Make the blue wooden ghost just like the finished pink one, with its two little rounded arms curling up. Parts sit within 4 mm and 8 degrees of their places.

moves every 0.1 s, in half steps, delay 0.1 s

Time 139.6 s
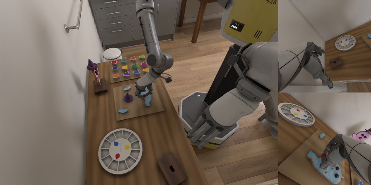C551 R497660381500600499404500474005t517536622i519567623m507548569r489546562e505550451 L546603303500600500585500553104t509510633i525388635m506387635r489387631e625618307

R495506560
R494506552
R498504539
R501502525
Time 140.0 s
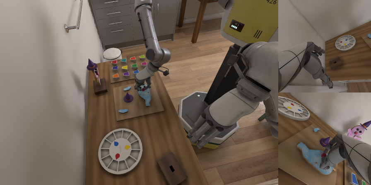C551 R496661393500600499404500474005t517536622i519567623m507548569r489546562e503549460 L546603303500600500585500553104t509510633i525388635m506387635r489387631e625618307

R501500513
hold
hold
hold
hold
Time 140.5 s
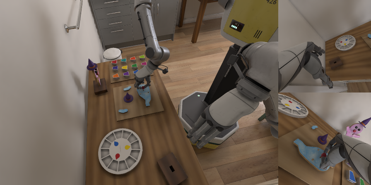C551 R496661397500600499404500474005t517536622i519567623m507548569r489546562e503549463 L546603303500600500585500553104t509510633i525388635m506387635r489387631e625618307

R503500501
R504504500
R504508500
R504510499
R502510499
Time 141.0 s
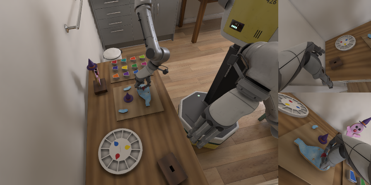C551 R496662397500600500404500474005t517536622i519567623m507548569r489546562e503550462 L546603303500600500585500553104t509510633i525388635m506387635r489387631e625618307

R500506500
R501504502
R503504503
R503504503
